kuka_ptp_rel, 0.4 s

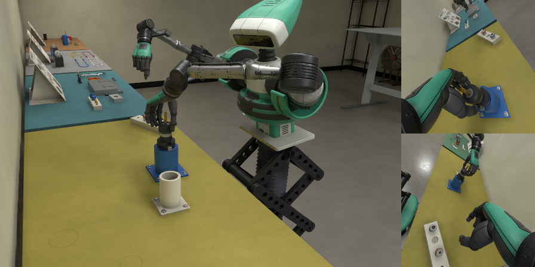R joints 100 83 -64 100 121 -90 -40, 429 -341 1121, 1 0 -100, 43 91 1, 25, tips 16 19 124, 15 74 126, 6 44 74, -10 41 66, -21 39 60. L joints 132 45 -117 102 129 -50 -27, 493 72 1041, -1 0 -100, -33 94 1, 55, tips 15 -12 125, 21 -82 126, 4 -82 125, -12 -82 122, -27 -85 109. Torso joints 229. Base. Camera 851 1095 1443, -40 -84 -37, -91 42 2

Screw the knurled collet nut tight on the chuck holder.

R: PTP_REL {A1 -0.09, A2 0.17, A3 -0.04, A4 0.24, A5 0.03, A6 0.14, A7 0.00}
R: GRIP(24.3)
L: PTP_REL {A1 19.82, A2 -9.59, A3 -18.16, A4 11.93, A5 -22.70, A6 11.50, A7 61.21}
SET_torso({t1 0.8})
